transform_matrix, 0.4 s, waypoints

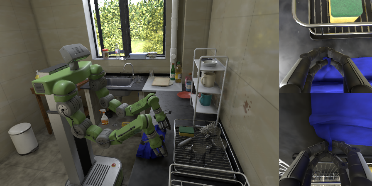R 664 -224 23, 41 4 -91, -9 100 0, 1, tips 18 3 144, 18 21 145, -18 4 147, -18 -5 147. L 670 30 23, 42 -3 -91, -7 -100 0, 0, tips 19 3 147, 18 -7 149, -18 1 144, -18 18 146. Camera 715 -945 739, -22 89 -40, 98 21 -5
right matrix: -0.906 -0.091 0.414 0.664 -0.082 0.996 0.038 -0.224 -0.415 0.000 -0.910 0.023; gripper: 0.001; thumb: 0.018 0.003 0.144; index: 0.018 0.021 0.145; middle: -0.018 0.004 0.147; ring: -0.018 -0.005 0.147
left matrix: 0.904 -0.070 0.422 0.670 -0.062 -0.998 -0.033 0.030 0.423 0.003 -0.906 0.023; gripper: 0.000; thumb: 0.019 0.003 0.147; index: 0.018 -0.007 0.149; middle: -0.018 0.001 0.144; ring: -0.018 0.018 0.146

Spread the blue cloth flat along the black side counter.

right matrix: -0.906 -0.081 0.415 0.659 -0.073 0.997 0.035 -0.217 -0.417 0.001 -0.909 0.047; gripper: 0.000; thumb: 0.018 0.023 0.130; index: 0.018 -0.014 0.128; middle: -0.018 -0.034 0.120; ring: -0.018 0.032 0.121
left matrix: 0.904 -0.070 0.422 0.665 -0.064 -0.998 -0.029 0.039 0.423 -0.001 -0.906 0.048; thumb: 0.019 -0.025 0.130; index: 0.018 0.034 0.120; middle: -0.018 0.029 0.123; ring: -0.018 -0.017 0.127
